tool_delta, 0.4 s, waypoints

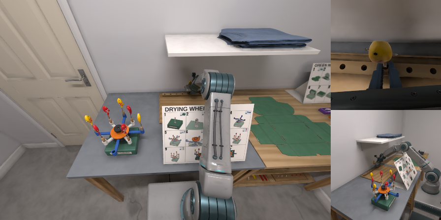R 195 569 810, -9 78 61, 99 -1 16, 11. Base. Camera 616, 0 69 72, 100 0 0

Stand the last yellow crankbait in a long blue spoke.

R510500488500500500496 B500500500
